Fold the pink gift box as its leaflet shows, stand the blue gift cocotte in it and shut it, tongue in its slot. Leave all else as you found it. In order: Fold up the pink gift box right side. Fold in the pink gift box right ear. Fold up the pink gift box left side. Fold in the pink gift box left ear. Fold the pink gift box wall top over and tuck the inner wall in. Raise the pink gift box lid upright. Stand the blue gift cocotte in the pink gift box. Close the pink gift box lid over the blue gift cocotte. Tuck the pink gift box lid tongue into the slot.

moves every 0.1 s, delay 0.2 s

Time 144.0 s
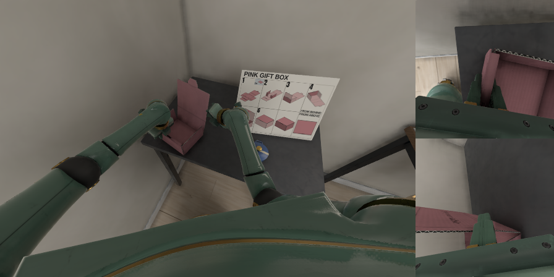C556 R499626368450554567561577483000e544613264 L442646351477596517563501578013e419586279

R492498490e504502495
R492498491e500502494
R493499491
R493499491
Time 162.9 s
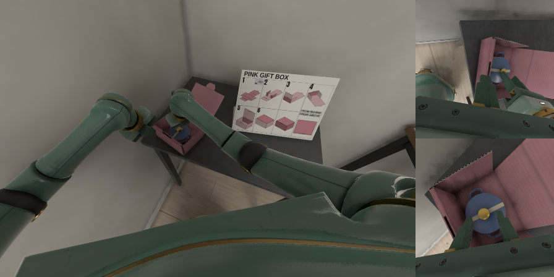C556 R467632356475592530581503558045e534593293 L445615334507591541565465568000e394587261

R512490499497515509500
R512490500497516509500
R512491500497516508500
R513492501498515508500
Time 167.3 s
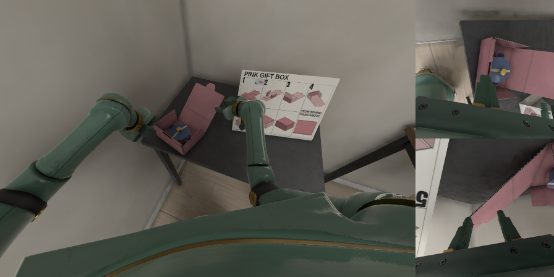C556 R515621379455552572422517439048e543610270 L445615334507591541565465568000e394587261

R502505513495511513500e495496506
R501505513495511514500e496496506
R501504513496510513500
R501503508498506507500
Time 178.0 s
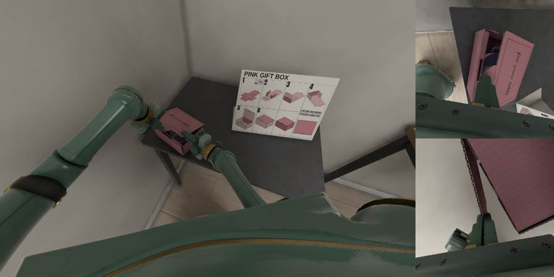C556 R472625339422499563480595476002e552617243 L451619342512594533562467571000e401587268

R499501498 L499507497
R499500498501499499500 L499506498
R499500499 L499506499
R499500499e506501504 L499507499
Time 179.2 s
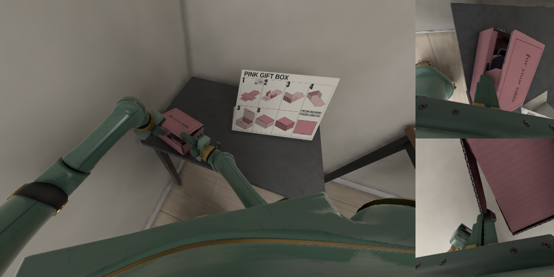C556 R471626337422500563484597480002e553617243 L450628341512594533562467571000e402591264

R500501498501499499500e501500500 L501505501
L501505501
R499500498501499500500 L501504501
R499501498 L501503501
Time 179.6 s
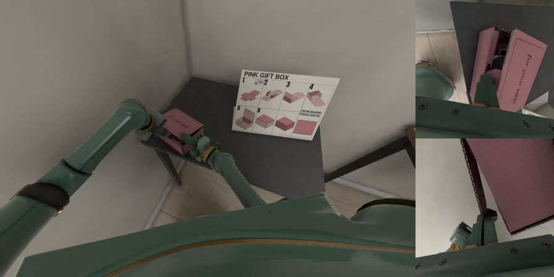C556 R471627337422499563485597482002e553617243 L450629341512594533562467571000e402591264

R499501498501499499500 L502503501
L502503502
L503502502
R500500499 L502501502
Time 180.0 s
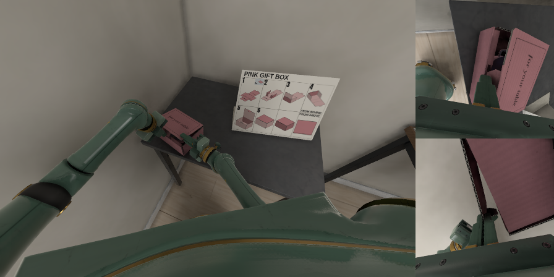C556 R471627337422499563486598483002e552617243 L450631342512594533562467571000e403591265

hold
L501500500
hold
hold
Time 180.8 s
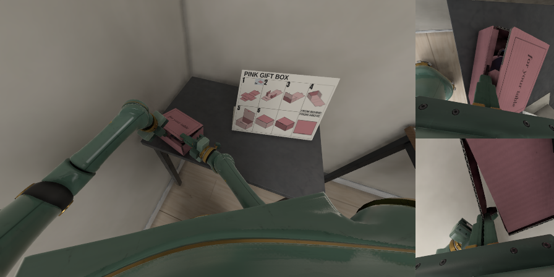C556 R471628337422499563486598484002e552617242 L451631343512594533562467571000e404592265

hold
L500500500
hold
hold
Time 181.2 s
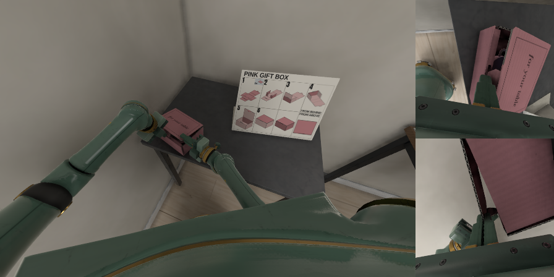C556 R471628337422499562487598485002e552617243 L450632342512594533562467571000e403592265

hold
R499500499500499500500 L500501500
R498501499501499499500
R498502499 L500502500
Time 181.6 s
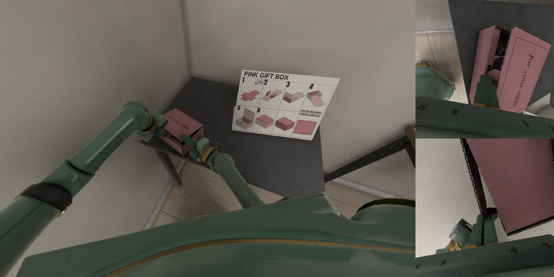C556 R471628337422499562487598485002e552617242 L450632342512594533562467571000e403592264

R498502499501499499500e503500503 L500502499
R498502499502499499500e503501503 L499501498
R498503499501499499500 L498499498
R499503499501499499500 L499497499
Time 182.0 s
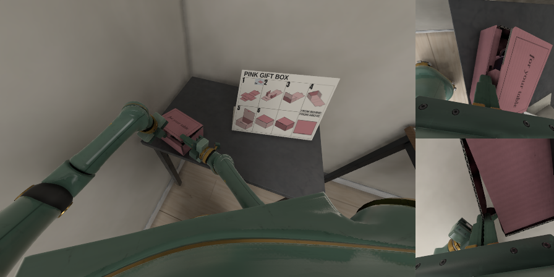C556 R471629337422499563488598487002e552617242 L450633342512594533562467571000e403592264

R499502499501499499500 L499495499
R499502499501499499500e503500503 L499494499
R499502499e504500503 L500494500
L501494501
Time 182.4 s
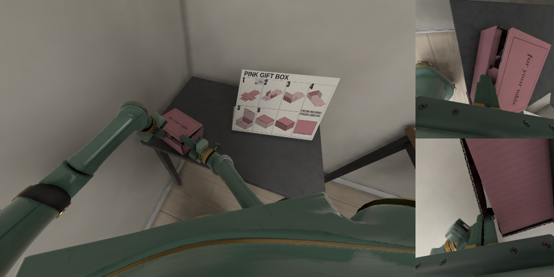C556 R470630336422499562490599489002e552617242 L450631341512594533562467571000e402592264

R499501499500499499500 L501494501
R499501499501499499500 L501494501
R499501499 L501494501
R499501500 L502495502
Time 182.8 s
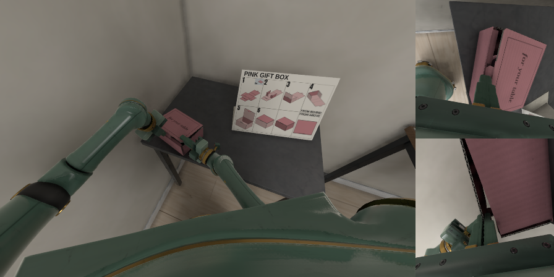C556 R470630336422499562491599490002e552617243 L450629342512594533562467571000e402591265

R499501500 L503497503
R499501500500499500500 L503498504
Re503500503 L503498504
R499501499500499499500 L503498504
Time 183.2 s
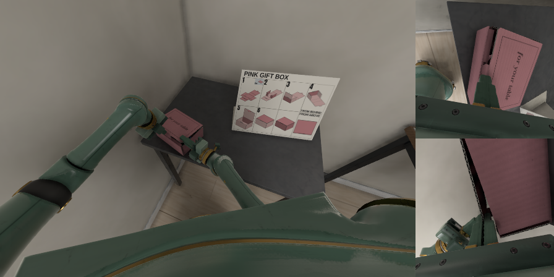C556 R470630336422499562492599491002e551617243 L451627343512594533562467571000e403590266

L503498504
L503499503
R499501499500499500500 L504500503
L504501504
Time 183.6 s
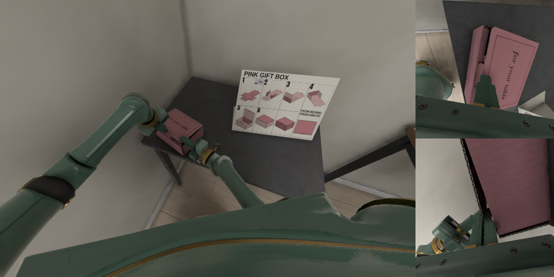C556 R470631336422499562493599492002e552617243 L453626345512594533562467571000e405590268

R499501500500499500500 L503501504
L503501503
L503503502
L502504502
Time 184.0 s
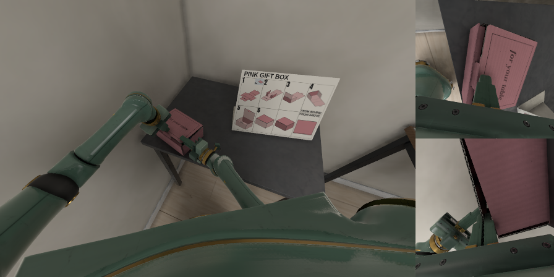C556 R470631336422499562493599493002e552617243 L454627346512594533562467571000e407590269

L501504502
hold
hold
R499500500500499500515
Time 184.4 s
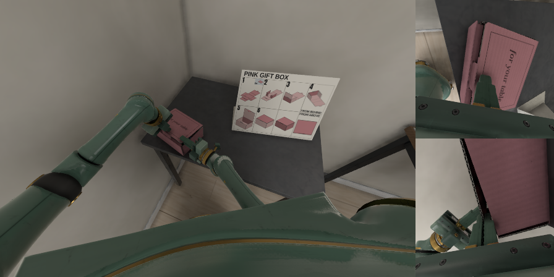C556 R470631336422499562493599492002e552617243 L455629347512594533562467571000e408590270

R499500499500499500507
R500501499
hold
R500499500
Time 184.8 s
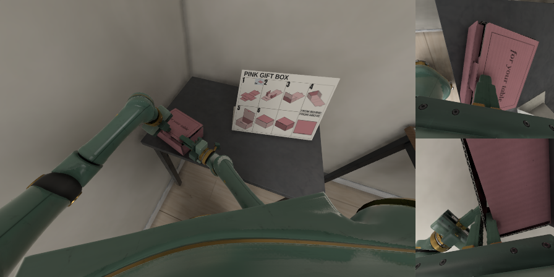C556 R470631336421499562493599493007e552617243 L455629347512594533562467571000e408590270

R500499500
L500500500
R502499498
R505499495
R508499493
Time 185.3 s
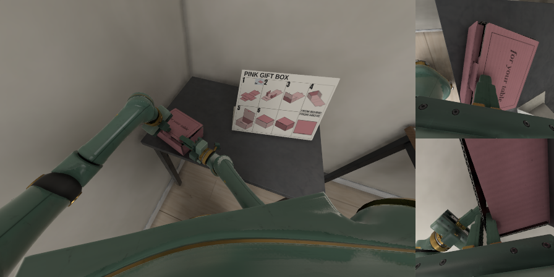C556 R470631336421499562493599492008e552617243 L455629347512594533562467571000e408590270

R510499493
R511499492
R513499491
R514500489
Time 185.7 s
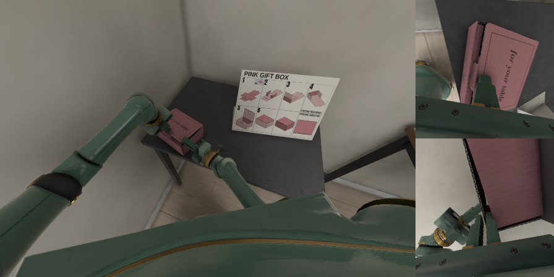C556 R474631333421499562493599492008e556617239 L455629347512594533562467571000e408590270

R513499489
R509499492
R504499497
hold
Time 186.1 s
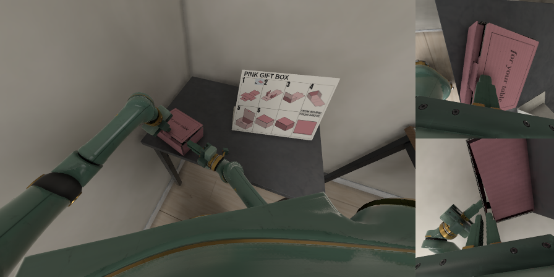C556 R479631329421499562493599492008e560617236 L455629347512594533562467571000e408590270

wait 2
L500501500
L500502500
L500503500
L500504500
L499505500
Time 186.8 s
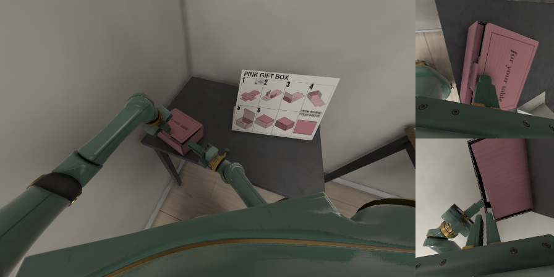C556 R480630328421499562493599492008e561617235 L455629347512594533562467571000e408590270

L499505499
L499505499
L499504500
L499504500
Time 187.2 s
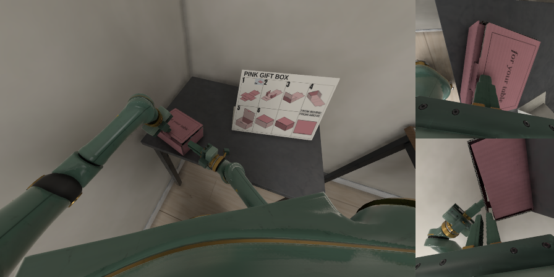C556 R480630328421499562493599492008e561617235 L455630347512594533562467571000e408590270

L499504500
L499504500
L499505500
L499506500
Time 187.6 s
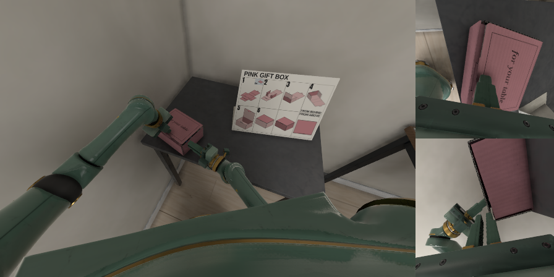C556 R480630328421499562493599492008e561617235 L455631347512594533562467571000e408591269

L499506500
L499507500
L500500501
hold
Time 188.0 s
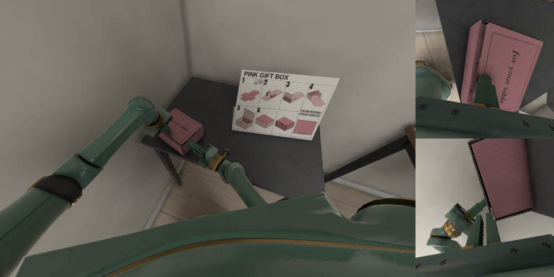C556 R480630328421499562493599493008e561617235 L454631347512594533562467571000e408591269

hold
hold
hold
hold
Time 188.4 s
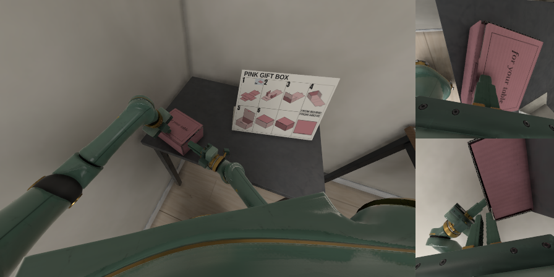C556 R480630328421499562493599492008e561617235 L455631347512594533562467571000e408591269

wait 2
L500502500
hold
L500503500
L500504500
hold
L500504500
L500505500
L500506500
L500506500
L500507500
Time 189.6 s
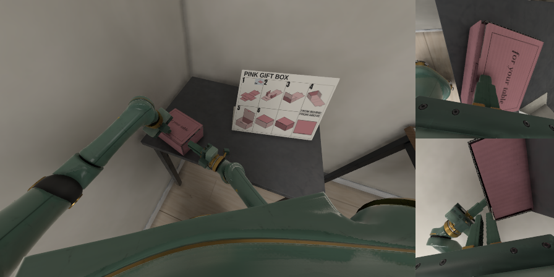C556 R480630328421499562493599493008e561617235 L455632347512594533562467571000e408591269

hold
L500505500
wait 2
L500503500
L500501500
L500497500
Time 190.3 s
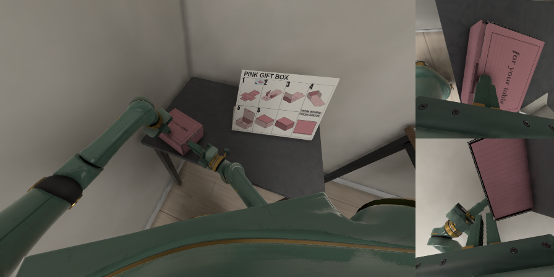C556 R480630328421499562493599492008e561617235 L454632347512594533562467571000e408591269

L500493500
L500487499
L500482498500500500522
L499481496501500501500
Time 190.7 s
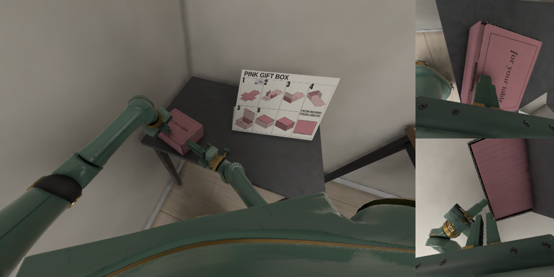C556 R480630328421499562493599492008e561617234 L454629347512594533562467571000e408590269

L499481493502500502540
L499482492502500503522
L498481492502500503523
L498481492502500503500
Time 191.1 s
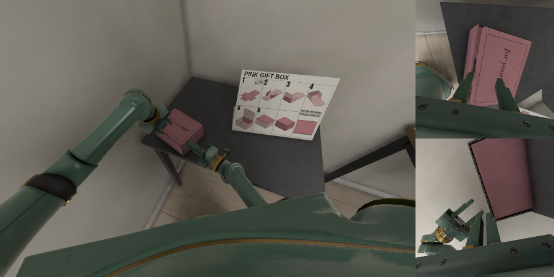C556 R480630328421499562493599492008e561617235 L454622345510593535563467571044e406589270

L497482493502500503522
L497482493501500503500
L498481493501500502522
L498480493502500502500
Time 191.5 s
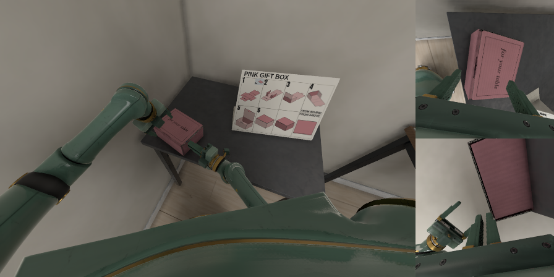C556 R480630328421499562493599492008e561617235 L453613341505592538564468570088e402586270

L498482494502500503500
L498489496
hold
hold
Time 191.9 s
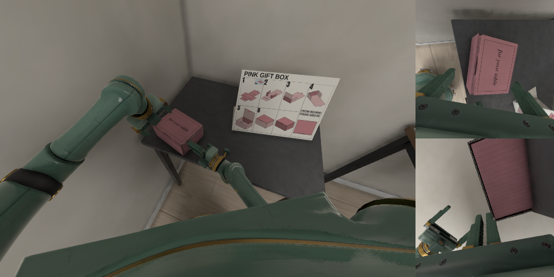C556 R480630328421499562493599492008e561617235 L452606339503591540565468569110e400583271

hold
R506494497500500500517
R512489495500500500534
R516488494
R515488494500500500517
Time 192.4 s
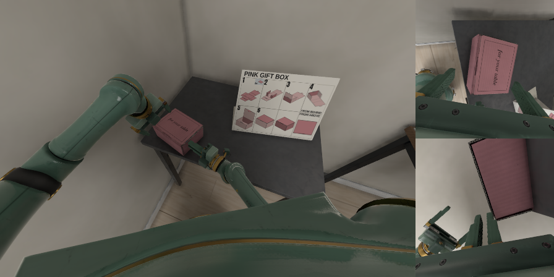C556 R481630328421499562493599492024e562617234 L452606339502592540565468569110e400582271

R514488495
R514488495500500500517
R514488496
R513489496501500500517
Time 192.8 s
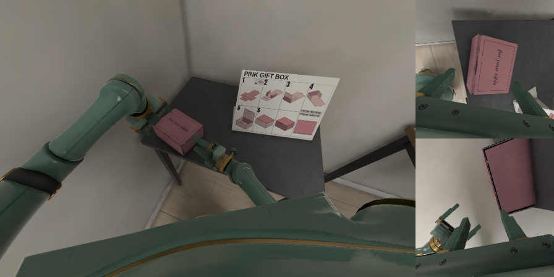C556 R487625325421500562493599492059e572616233 L452606339502592540565468569110e400582271

R514489495
R514489494500500501517
R514488494
R513488495
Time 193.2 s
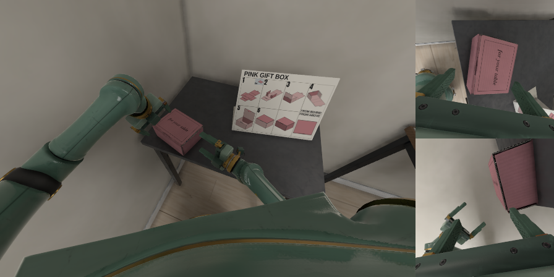C556 R494620323421500562494600493092e579614232 L452606339502592540565468569110e400582271

R507493497
R502497499
hold
hold
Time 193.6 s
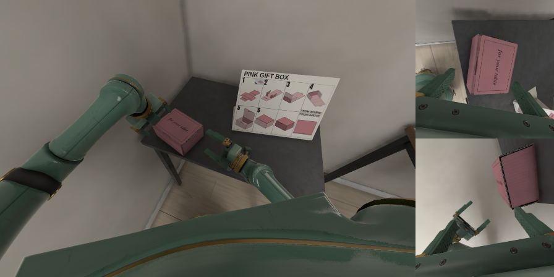C556 R499616321421499562493599492109e585612230 L452606339502592540565468569110e400582271

hold
hold
R500500501
R501500501
hold
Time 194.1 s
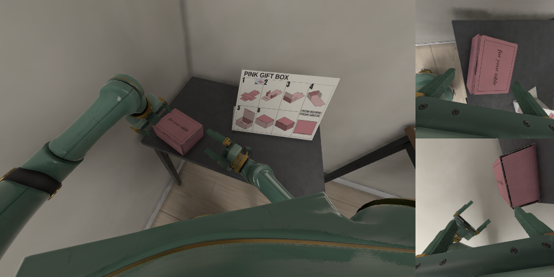C556 R499616321421499562493599492109e585612230 L452606339502592540565468569110e400582271

hold
hold
hold
hold
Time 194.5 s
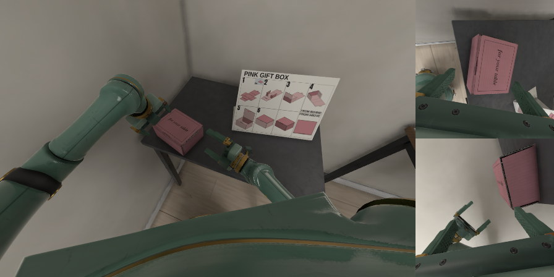C556 R499616322421499562493599492109e585612231 L452606339502592540565468569110e400582271

hold
hold
hold
hold
